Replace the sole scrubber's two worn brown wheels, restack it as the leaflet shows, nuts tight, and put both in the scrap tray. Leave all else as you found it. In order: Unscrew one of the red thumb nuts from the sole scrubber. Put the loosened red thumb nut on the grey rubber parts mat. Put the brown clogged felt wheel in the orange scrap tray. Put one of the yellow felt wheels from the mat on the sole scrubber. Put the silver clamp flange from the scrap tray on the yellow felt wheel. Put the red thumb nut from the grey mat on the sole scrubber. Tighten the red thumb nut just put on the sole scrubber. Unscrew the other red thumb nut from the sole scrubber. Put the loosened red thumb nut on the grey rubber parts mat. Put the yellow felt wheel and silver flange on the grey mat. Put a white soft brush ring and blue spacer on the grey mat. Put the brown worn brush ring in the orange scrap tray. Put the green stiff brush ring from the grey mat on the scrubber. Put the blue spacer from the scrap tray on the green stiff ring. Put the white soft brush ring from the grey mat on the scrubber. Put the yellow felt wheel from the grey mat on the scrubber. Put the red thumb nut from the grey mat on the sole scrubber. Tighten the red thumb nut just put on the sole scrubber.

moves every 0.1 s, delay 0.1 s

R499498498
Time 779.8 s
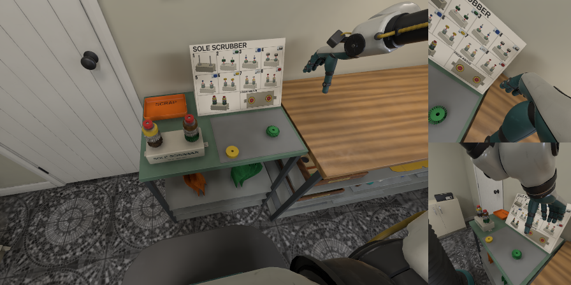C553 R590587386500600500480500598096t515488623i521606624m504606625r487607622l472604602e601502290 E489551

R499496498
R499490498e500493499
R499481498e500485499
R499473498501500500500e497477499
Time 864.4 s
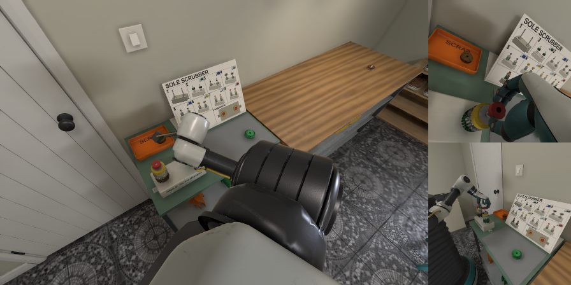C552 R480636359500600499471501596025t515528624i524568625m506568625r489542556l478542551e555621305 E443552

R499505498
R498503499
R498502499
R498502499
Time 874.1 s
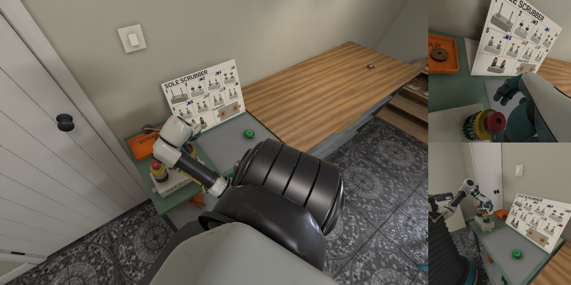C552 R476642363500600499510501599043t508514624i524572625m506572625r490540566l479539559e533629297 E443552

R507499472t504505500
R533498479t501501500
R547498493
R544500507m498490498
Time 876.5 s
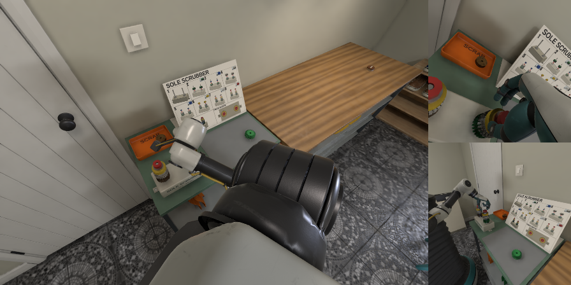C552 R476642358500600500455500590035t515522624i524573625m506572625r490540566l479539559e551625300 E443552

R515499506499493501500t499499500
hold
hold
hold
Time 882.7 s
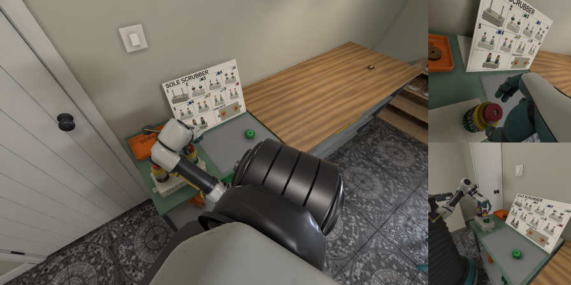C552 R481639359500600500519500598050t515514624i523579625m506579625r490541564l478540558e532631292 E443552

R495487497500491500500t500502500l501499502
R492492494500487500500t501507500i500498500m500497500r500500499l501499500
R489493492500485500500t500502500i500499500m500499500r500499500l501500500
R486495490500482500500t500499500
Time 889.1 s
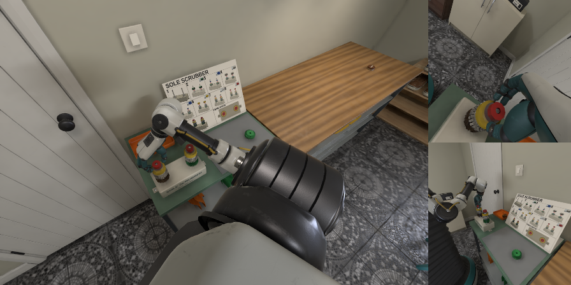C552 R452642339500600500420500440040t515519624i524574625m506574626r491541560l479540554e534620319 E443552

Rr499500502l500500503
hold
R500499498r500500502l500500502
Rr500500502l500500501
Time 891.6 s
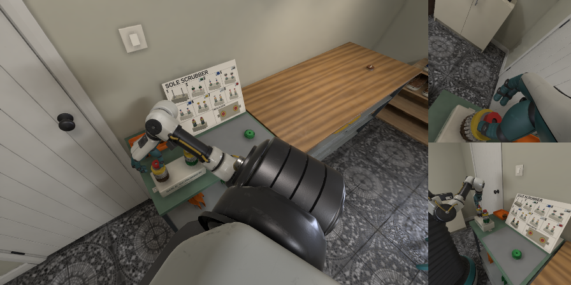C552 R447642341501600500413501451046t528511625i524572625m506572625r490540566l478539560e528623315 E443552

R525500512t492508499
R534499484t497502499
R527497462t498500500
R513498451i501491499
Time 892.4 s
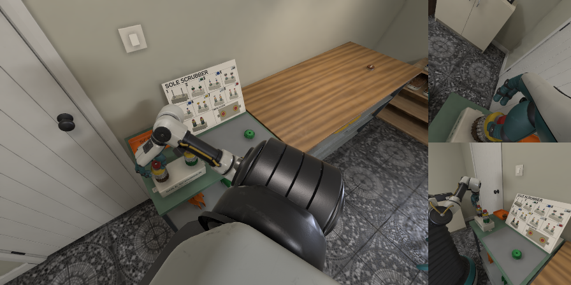C552 R450641333500600500413500451035t515521624i524571625m507572625r490540566l478539560e536623313 E443552

R487499542
R507499539t487508500i500501500
R525500515t492510499
R536499484t498503500
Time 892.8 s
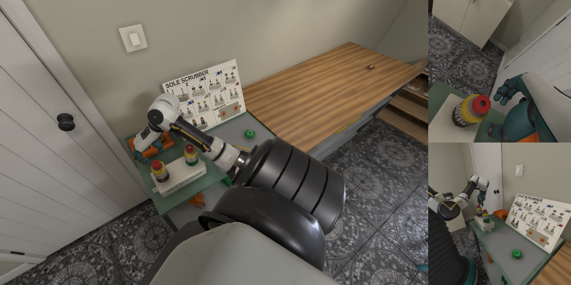C552 R449641347501600500413501451037t516520625i524572625m506572625r490540566l478539560e530619320 E443552

R529497461
R514499448t501499500i501493500
R495500459i500486499
R473499485i500496500m501493498
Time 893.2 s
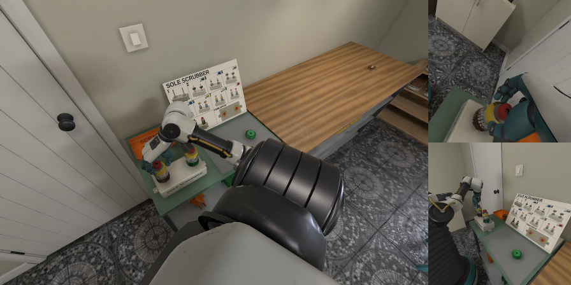C552 R457641333500600500413500451037t514522624i523573625m506575626r490540566l478539560e546617319 E443552

R464499514i501500500m500499499
R469499535i500502500
R489499542
R509498538t486506500
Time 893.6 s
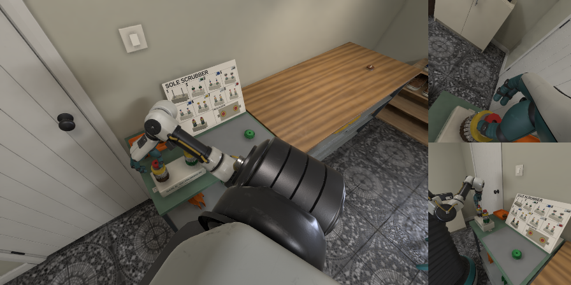C552 R446641340502600500413501451046t530511625i524572625m506572625r490540566l478539560e527623314 E443552

R526498516t489512498
R536499485t497503499
R528498462t499500500
R513500449i502491500
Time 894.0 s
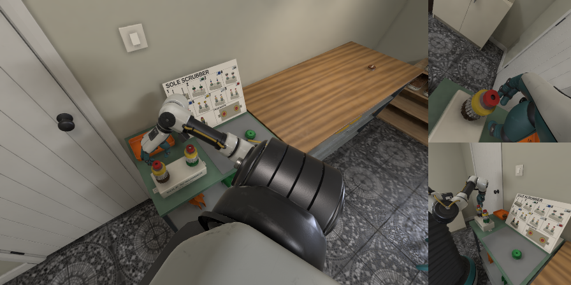C552 R456641342500600500413500451042t514522624i522585626m506574625r490540566l478539560e542615322 E443552

R495500460i501486499m501492499
R474499485i500496499m501493499
R465499514i501500500m500499500
R469499535i500502500
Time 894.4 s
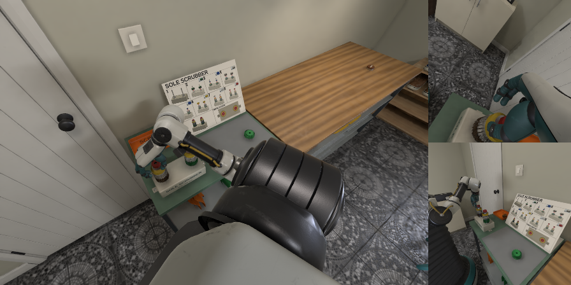C552 R450641333500600500413500451035t514521624i524570625m506572625r490540566l478539560e536623313 E443552

R487499542t498501500
R507498537t487506500
R524499513t491511499
R534498484t498503499
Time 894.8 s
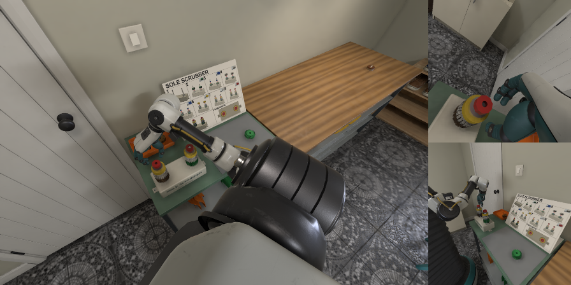C552 R449641346501600500413501451037t516520625i524572625m506572625r490540566l478539560e530619320 E443552

R528497462
R514499451t501499500
R499500468i500489500
R485499503i500498500m501494499
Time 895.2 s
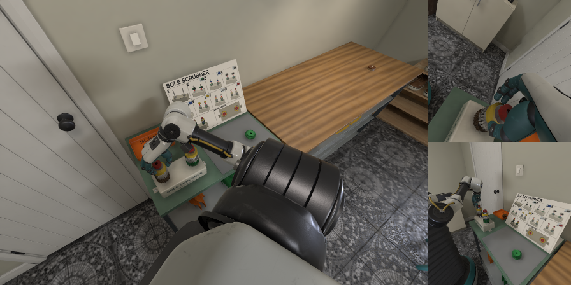C552 R457641333500600500413500451037t515522624i524573625m506575625r490540566l478539560e546617319 E443552

R481499524m501499500
R488499519
hold
hold
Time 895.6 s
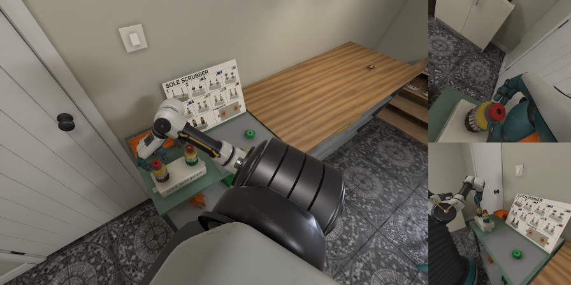C552 R452641339501600500413500451036t515521624i524572625m507572625r490540566l478539560e537620318 E443552

hold
hold
hold
R507500485
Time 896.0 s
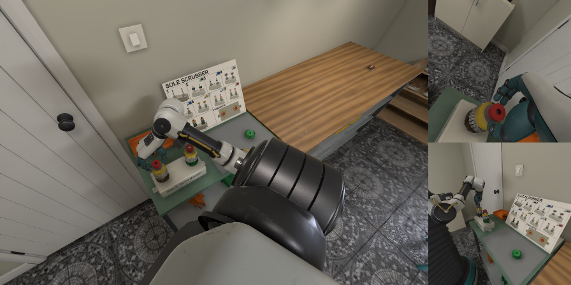C552 R452641339500600500413500451036t515521624i524572625m507572625r490540566l478539560e536620318 E443552

R512501473
R499501480
R480500499
R471499522
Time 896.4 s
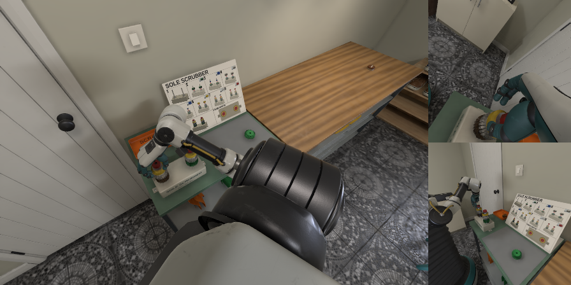C552 R453641332500600500413500451036t515521624i524572625m507572625r490540566l478539560e539622313 E443552

R477499536
R495499539
R512499530t488510500
R527499505t496505500
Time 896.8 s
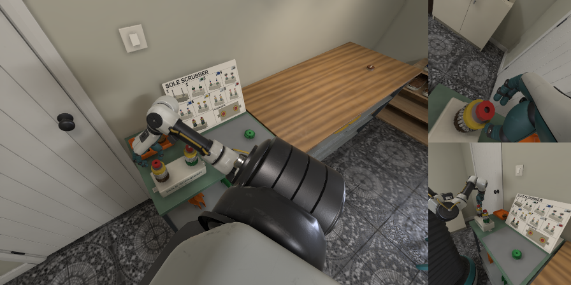C552 R448642345501600500413500451038t516519624i524572625m507572625r490540566l478539560e529621318 E443552

R530497480t499501500
R521497462
R509499458i501488499
R491501470i500489499m501491498
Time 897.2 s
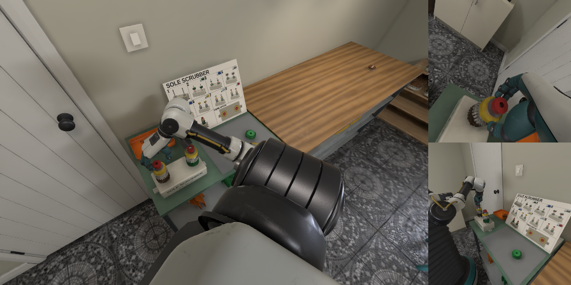C552 R457641337500600500413500451041t514522624i524575626m506579627r490540566l478539560e545616320 E443552

R474500490i500498500
R466499514i500501500m500499500
R471499531
R488499538
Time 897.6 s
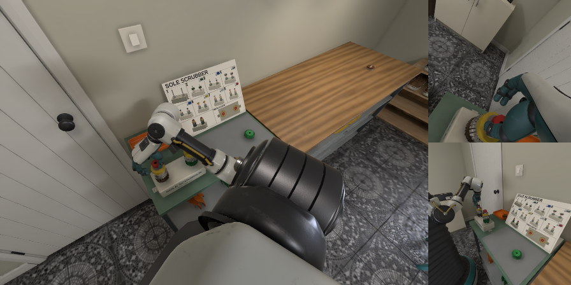C552 R448642336501600499413501451040t526517625i523571625m507572625r490540566l478539560e530624313 E443552

R505498534t487510499
R523499513t493510499
R532498489t499502500
R527496467
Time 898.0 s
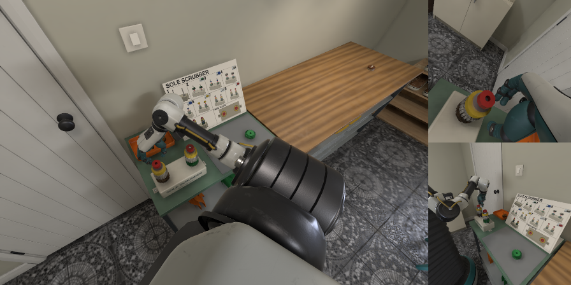C552 R452642345501600500413501451035t514522624i523573625m507572625r490540566l478539560e535618321 E443552

R517496456
R500498463i501488499
R482499480i500497500m500493498
R468498505m500499500
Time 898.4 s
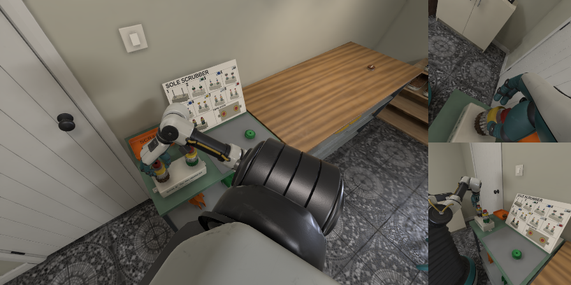C552 R455641333500600500413500451035t515522624i524571625m507573625r490540566l478539560e543619317 E443552

R468498525i500501500
R482499538
R497499537
R509499512t487512499
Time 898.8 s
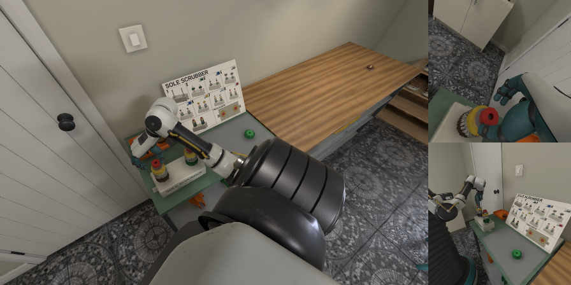C552 R447641342501600500413501451042t520515625i524572625m506572625r490540566l478539560e528622316 E443552

R516499484t497503499i500502500m500502500
R513498476500502500500t500499500
R506496487500507500500i500501500m500501500
R501498497500521500500
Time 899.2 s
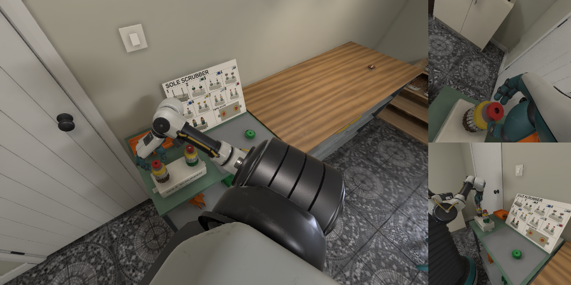C552 R451641339501600500412500452038t515521624i524574625m507574626r490540566l478539560e536620318 E443552

R499500500500534500500
R499500500500541500500
R499499499501543500500
R499499499501543500500
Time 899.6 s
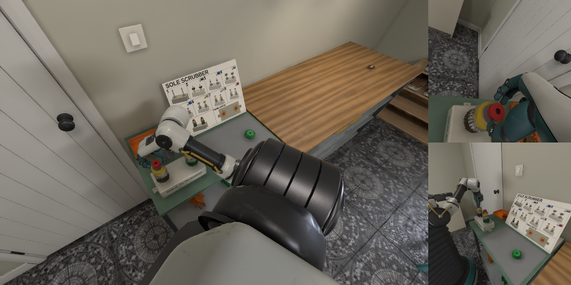C552 R451641339500600499400500496038t515520625i524574625m507574626r490540566l478539560e539624309 E443552

R500499498500541500500
R500499498500527499500
R500499499501512499500
hold
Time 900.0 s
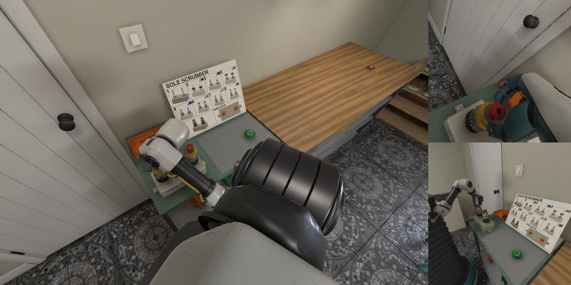C552 R452640339500600499409500541038t515520625i524574625m507574625r490540566l478539560e529631290 E443552

Rt500506500i500496500m500495500
hold
Rt500505500i500496500m500494500
Rt500504500i500496500m500495500
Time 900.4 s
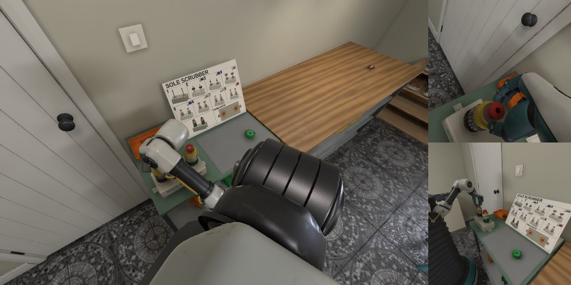C552 R452641339500600500409500542030t515525625i524570625m507569626r490540566l478539560e527632287 E443552

Rt500500499i500496501m500499500
Rt500503499i500501500m500498499l501500499
Rt501508498i500499499m500496498r500500498l501500498
Rt501509498r500500497l501500497
Rr500500497
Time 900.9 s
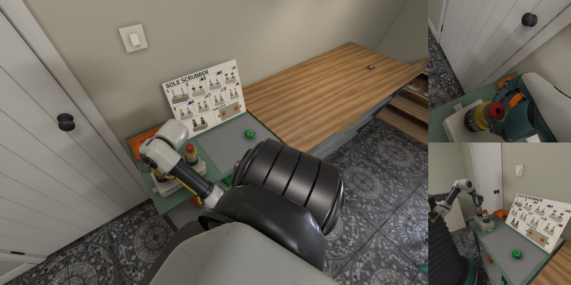C552 R452641339500600500409500542026t515526624i524568625m506568625r490540565l479539559e527632287 E443552

Ri499498500m500496499r500500497l501500497
Rr500500497
Rr500500497l500500498
Rr500500497l500500498
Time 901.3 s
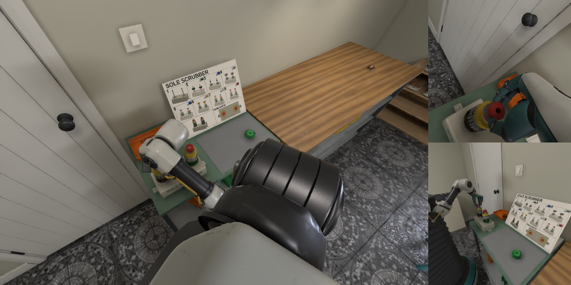C552 R452641339500600500409500542026t515527624i523568625m507568625r490540561l479539555e527632287 E443552

hold
Rm500495498r500501498l500501498
hold
R498499499
Rt500507499r500501499l500501499
hold
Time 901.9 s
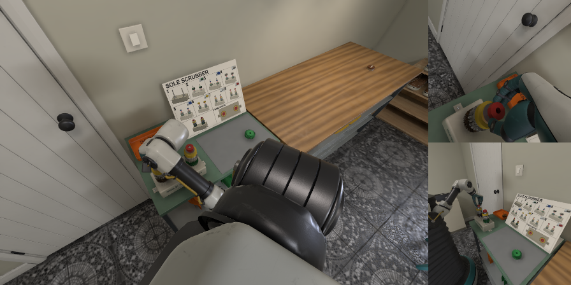C552 R452641339500600500409500542026t515527624i523567625m507567625r490541558l479540552e527632287 E443552

Rt501509498r499501499l500501499
Rt501508498m500496499r499501499
hold
R498498500500497500500t501509498i500498499m500495499r500501499
R498498500500492500500t501511498i500497499
R499497500500482500500
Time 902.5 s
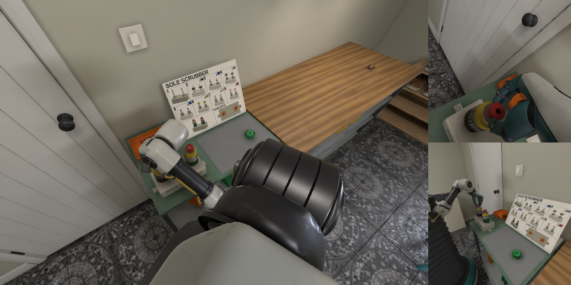C552 R451641339500600500409500541026t515526624i523567625m507567625r490542557l478541551e527632288 E443552

R499497499500471500500
R499497499500463500500t500512497
R498498499500461500500m499495498
R498497499499460500500
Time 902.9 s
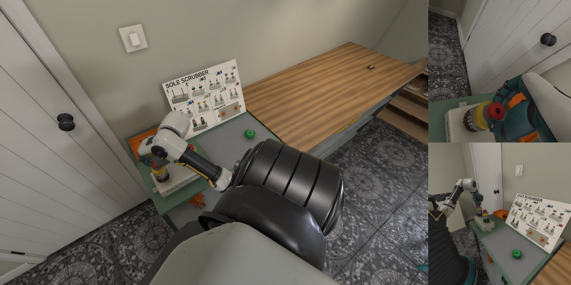C552 R452640339501600500400501507025t516526624i523567625m507567626r490543556l478541551e536627303 E443552

R498497499499460500500
R498497499499460501500
R498497499500460501500
R498497499500468501500
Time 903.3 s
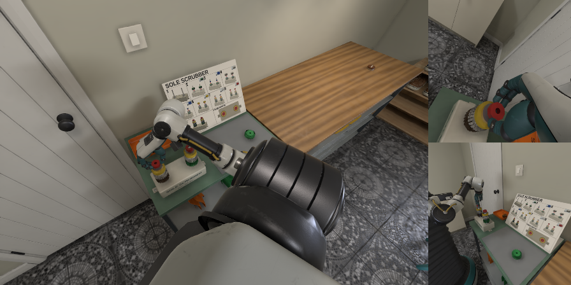C552 R452640339501600500411501454025t516527624i523567625m505567625r490543556l478541551e536620317 E443552

R498497499499483500500t499510497
hold
R499498499500499500500
hold
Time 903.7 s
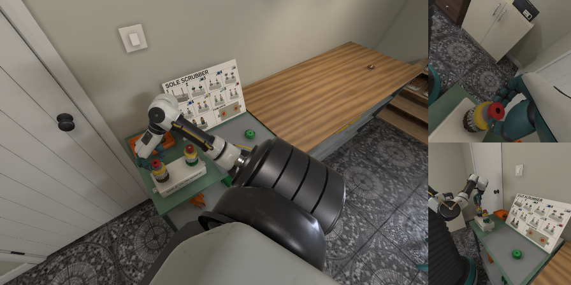C552 R452640339501600500428500430025t515527624i524567625m506567625r490543556l478541551e530619320 E443552

hold
R499492499
R499485500
R504480510
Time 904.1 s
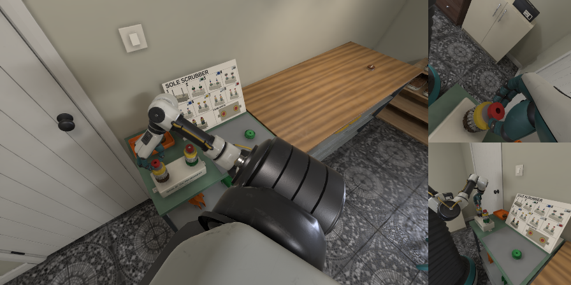C552 R452639339500600500428500430025t515527624i524567625m506567625r490543556l478541551e530619321 E443552

R511481522t499506499i500499500m501496499
R520486538
R525492549
R529499553
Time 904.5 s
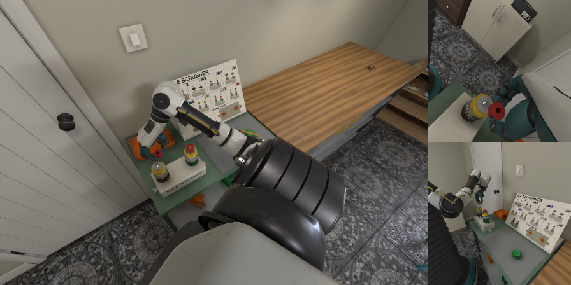C552 R456633348500600500428500430026t514527624i524567625m506567626r490543556l478541551e536610331 E443552

R531503550
R534506546
R539508543
R544513538t501507499
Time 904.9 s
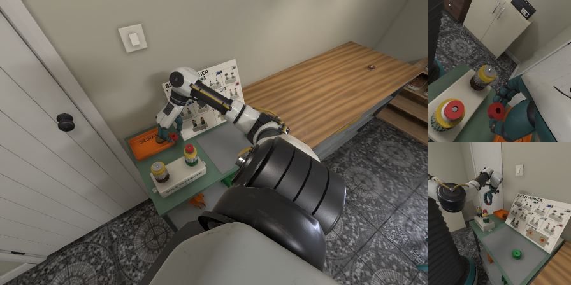C552 R468634368500600500428500430026t513527624i524567625m507568626r490543556l478541551e545597340 E443552

R547518533
R547525527
R543533523
R534543517
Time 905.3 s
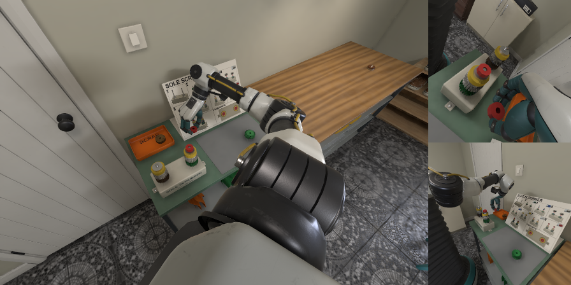C552 R486641382500600500428500430025t514527624i524568625m507568626r490543556l478541551e553588343 E443552

R525552512
R517556507
R512557505501500499500t502508498i499497499m500494498
R506552502t502509498i499496499
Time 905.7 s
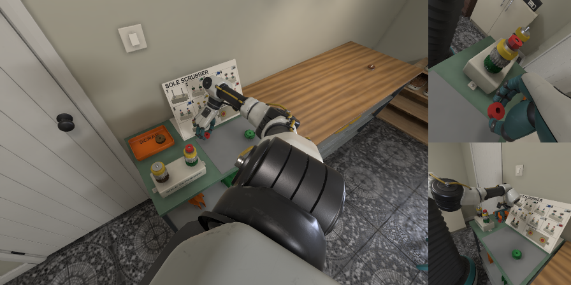C552 R497661389500600499428499430025t514527624i524568625m507568626r490543556l478541551e548595340 E443552

R502546500t502510497
R499530498
R498514497t500507498i500497499m500495498
R499503498t500502500i500499500m500498500
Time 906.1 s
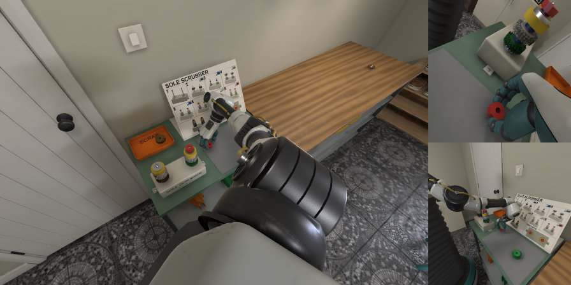C552 R500680389500600500428500430025t515527624i524567625m507567626r490543556l478541551e534602338 E443552

R499500497500500500500t500499500i500501500m500501500
Rt500497500i500504500m500504500
R499499498t500496500i500506500m500506500
Rt500490500i500509500m500510500r500499502l500499501
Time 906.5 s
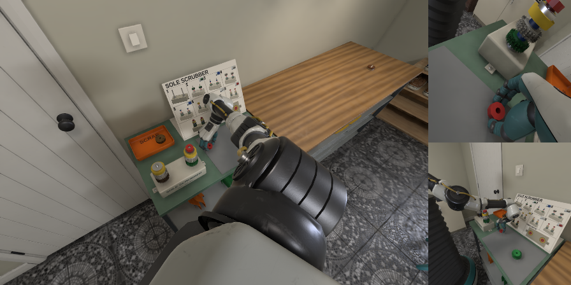C552 R499682389500600500428500430029t515525624i524569625m507569626r490543556l478541551e532602339 E443552

Rt500492500i500506500r500498506l501498505
Rt500495500r500498506l500499504
Rr500500502
Rr500500502l500500502
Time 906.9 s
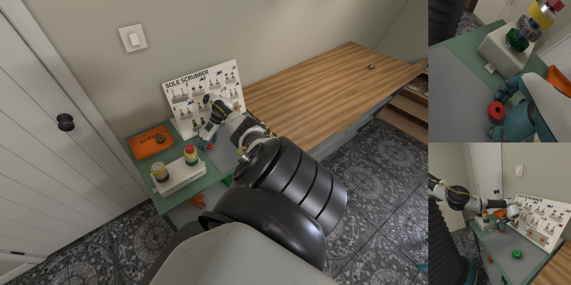C552 R499682389500600500428500430046t515516624i524577625m507578626r490541561l478540555e532602338 E443552

R502497497m500500499r500500502
Rm500499499
Rm500499500r500500502l500500502
Rr500500502
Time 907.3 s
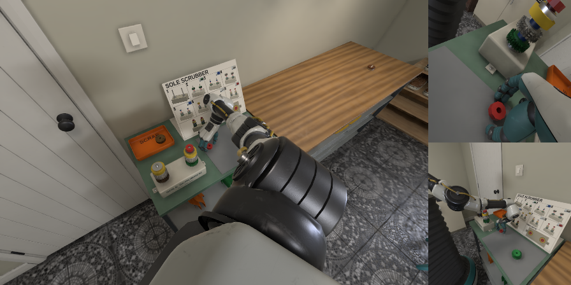C552 R500682389500600500428500430046t515516624i524577625m507578625r490541564l478540558e533602338 E443552

hold
Rl501500501
R500490498t500499500i500502500m500501500
R499476499500502500500l501499501
R492463499501505500500t500493500i500507500m500507500
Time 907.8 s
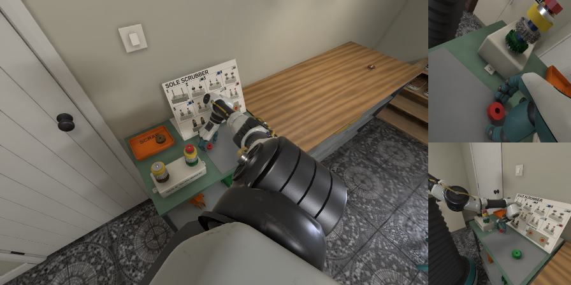C552 R500680389500600500428500431047t515516624i524578625m507578625r490541566l479540559e534602338 E443552

R478456499500509500500
R465454498500512500500t500492500i500507500m500507500
R457453497500513500500m500504500
R455454493500514500500
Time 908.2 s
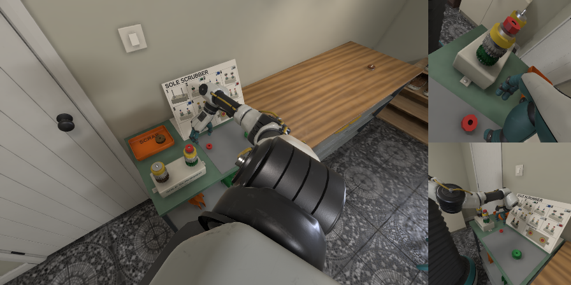C552 R489663389501600500420501440063t515508624i524586625m507586625r490541566l479539560e544599339 E443552

R456457487500514501500t500499500
R458461478500514501500
R461466468499514501500
R464471460499515500500
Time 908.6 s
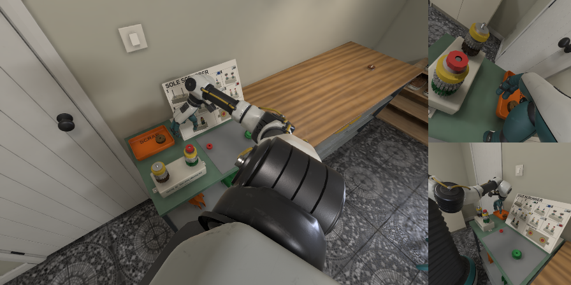C552 R472647383501600501410501457066t515506624i524587625m507587625r490541566l479539560e547597339 E443552

R469477453500515500500
R473482447500514501500
R477486442500514501500
R479489441499514500500
